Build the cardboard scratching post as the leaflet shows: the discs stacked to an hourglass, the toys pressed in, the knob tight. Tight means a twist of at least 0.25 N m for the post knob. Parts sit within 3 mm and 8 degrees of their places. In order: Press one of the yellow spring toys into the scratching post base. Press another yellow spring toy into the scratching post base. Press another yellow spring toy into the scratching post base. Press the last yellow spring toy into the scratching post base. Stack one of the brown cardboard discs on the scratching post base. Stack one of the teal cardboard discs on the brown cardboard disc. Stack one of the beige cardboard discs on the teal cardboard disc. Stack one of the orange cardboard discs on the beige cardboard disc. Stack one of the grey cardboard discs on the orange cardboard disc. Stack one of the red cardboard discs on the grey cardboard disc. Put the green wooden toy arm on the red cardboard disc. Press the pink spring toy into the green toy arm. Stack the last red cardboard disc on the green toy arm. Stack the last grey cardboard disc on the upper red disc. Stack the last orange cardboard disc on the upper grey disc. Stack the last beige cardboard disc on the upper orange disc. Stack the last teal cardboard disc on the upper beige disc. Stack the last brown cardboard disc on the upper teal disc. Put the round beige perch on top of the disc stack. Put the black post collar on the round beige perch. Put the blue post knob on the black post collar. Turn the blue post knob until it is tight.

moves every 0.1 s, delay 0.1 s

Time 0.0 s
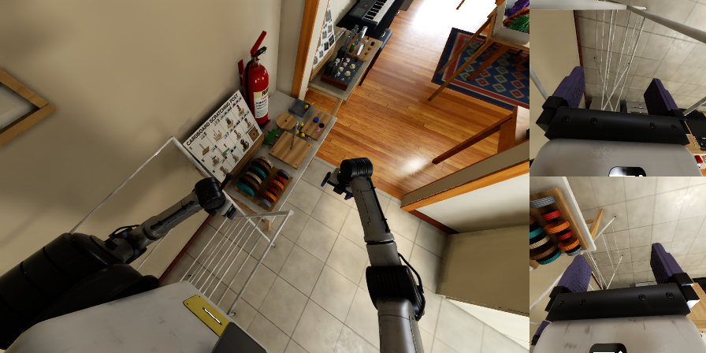C565 R574677317498600500583501444094e580629234 L458673295502600499582498443094e390650256 E533565

hold
L501500500
L504500499501500499500e505504494
L509499499503501497500e512508486
L514498497505501495500e519512477
L517497497506501494500e526515470
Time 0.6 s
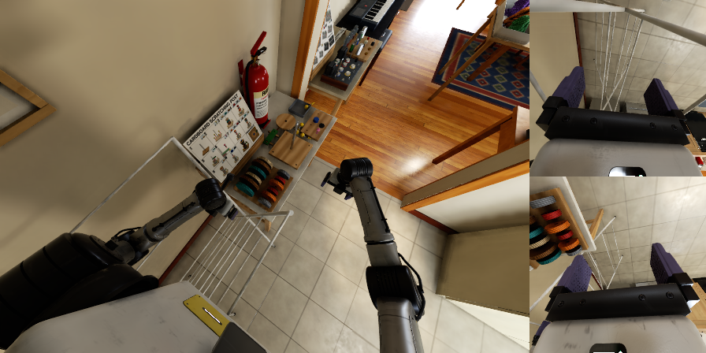C565 R574677317498600500583501444094e580629234 L461673295505600502582497442094e395653250 E533565

L518496497507501495500e531515466
L516495497507500496500e534513464
L513495497506499497500e533510465
L509495497505499498500e530507469
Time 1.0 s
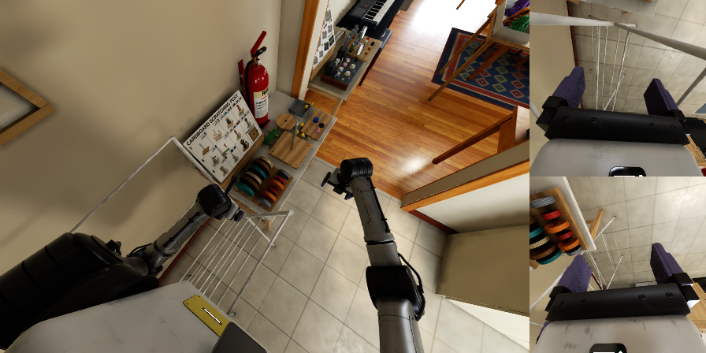C565 R574677317498600500583501444094e580629234 L468671293512599511581497441094e409659236 E533565

L506496498504499499500e524504476
L503498499e515502484
L501499499501499500500
L500499500
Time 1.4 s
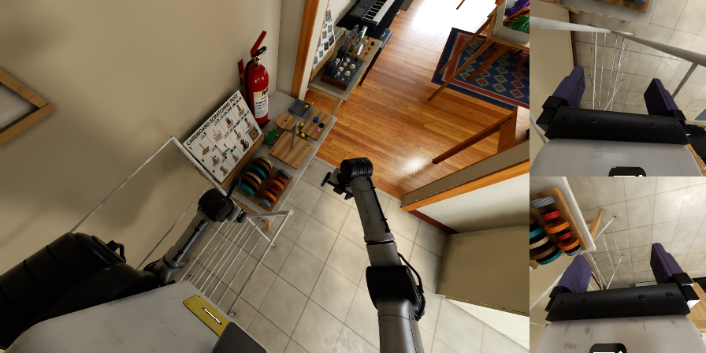C565 R574677317498600500583501444094e580629234 L470670292513598515582498442094e416660228 E533565

hold
hold
R499499480
R499498459
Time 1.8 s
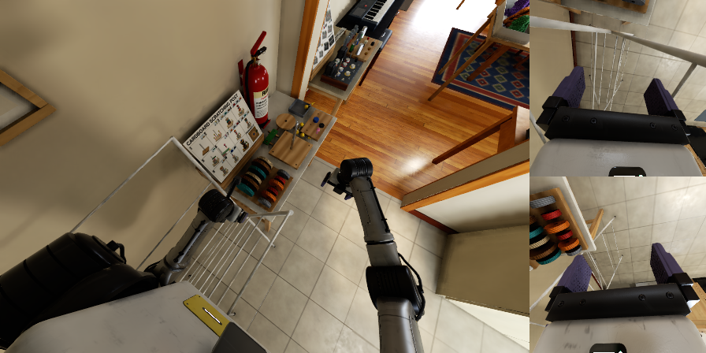C565 R574676314498600500583502444094e581631231 L470669293513598516582498443094e416660229 E533565

R500499449
R499498451
R499498451
R500498448
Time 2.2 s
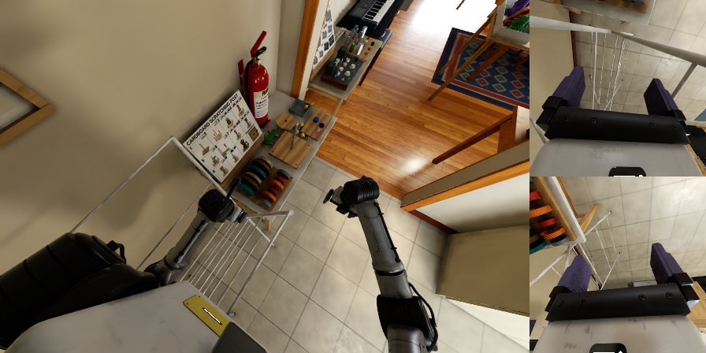C565 R574676293498600501583502444094e588638212 L470669292513598516582498443094e416660229 E533565

R500498448
R499498449
R499498451
R499498451
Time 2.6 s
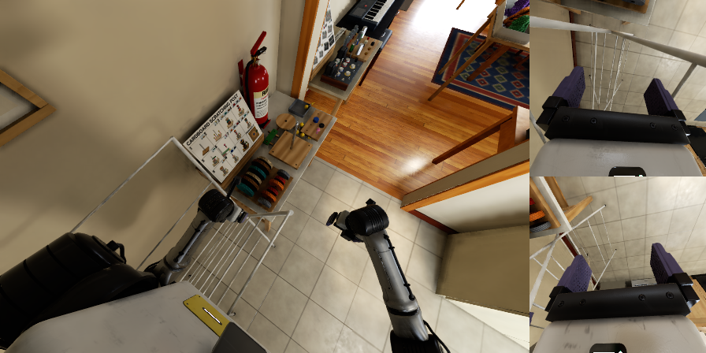C565 R573675271499600501583502444094e594640192 L470669292513598516582498443094e416660229 E533565

R499497451e512494455
R499497451
R500498451
R499498451
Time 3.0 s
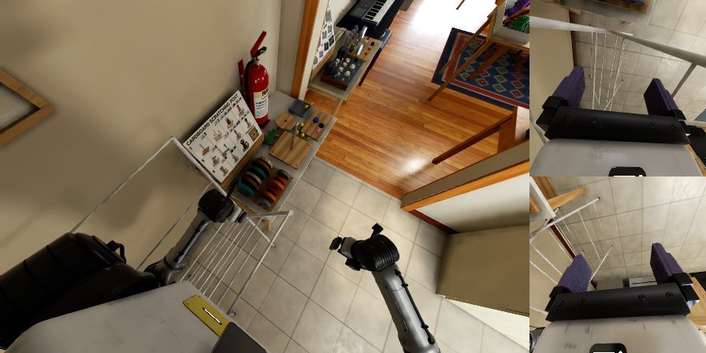C565 R573674250499600500583501444094e598637172 L470670292513598516582498443094e416660229 E533565

R499497451
R500496455
R500497472
R500499490
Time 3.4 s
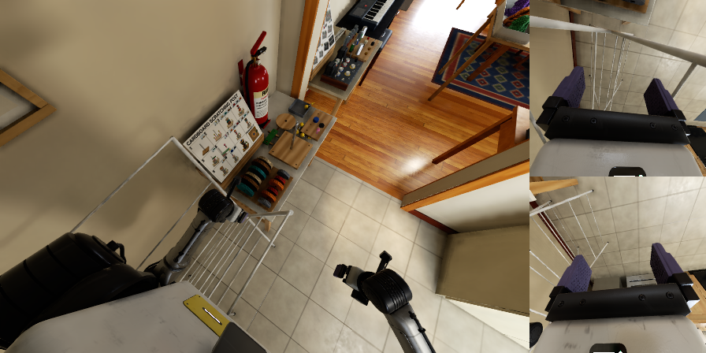C565 R573672232499600500583501444094e601630155 L470670292513598516582498443094e416660229 E533565

hold
R500500501
hold
B504500500
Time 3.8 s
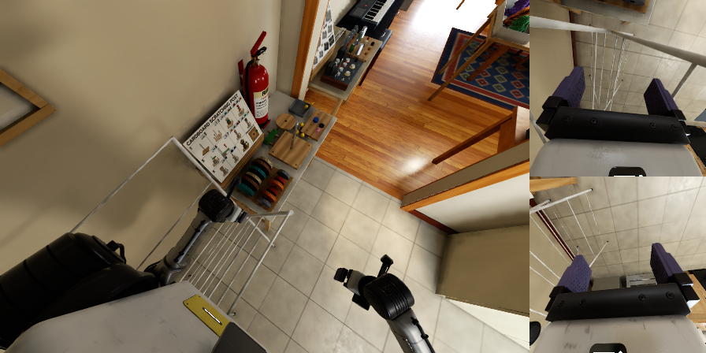C565 R573672232498600500583501444094e601630155 L470670292513598516582498443094e416660229 E533565

B511500500
B520500501
B528500501
B535500501
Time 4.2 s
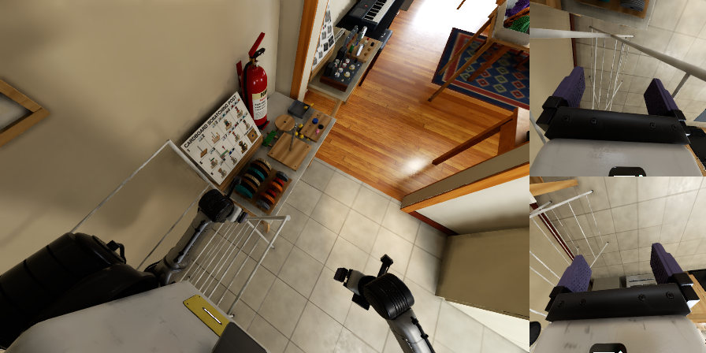C566 R573671235498600500582501443094e601629157 L470668295513598516582498443094e416659231 E533565

B542500501
B548500501
B554500501
B559499502
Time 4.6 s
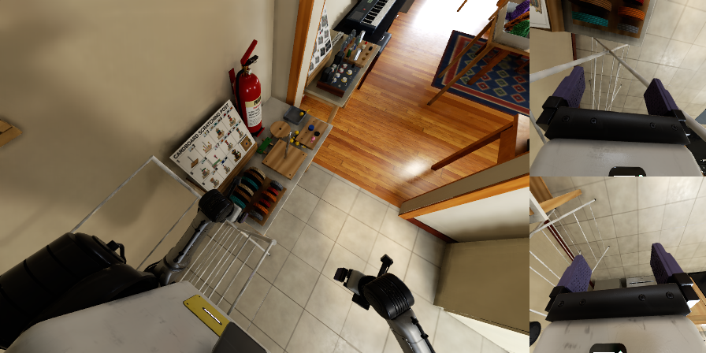C566 R575667236498600500583501445094e605625159 L472664295513598516583498444094e419655231 E533565

B564499502
B567500502
B570500502
B572499502
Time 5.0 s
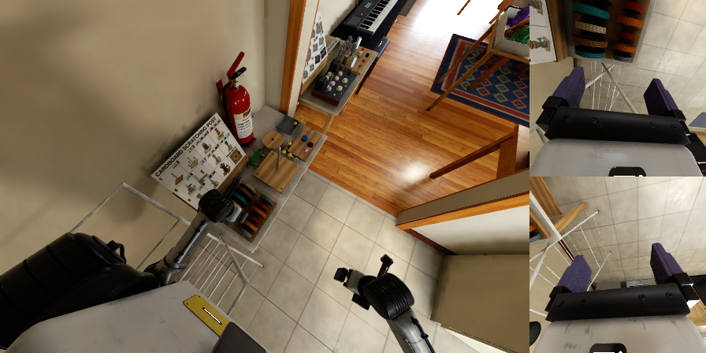C566 R574668235498600500582501443094e602626157 L472665296513598516582498442094e418655232 E533565

B572499502
B572499502
B571499502
B569499502
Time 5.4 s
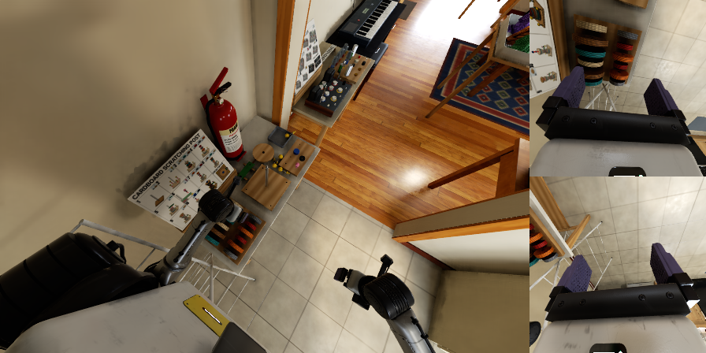C565 R579672240498600500583501445094e608630162 L476670298513598516583498444094e423660234 E533565

B566499502
B562499502
B557499502
B551499501
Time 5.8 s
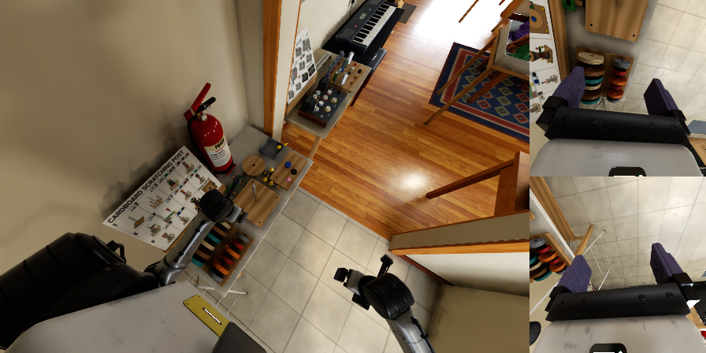C565 R576670236498600500582501443094e603628158 L473667296513598516582498442094e419658233 E533565

B545499501
B539499501
B532499501
B525499501
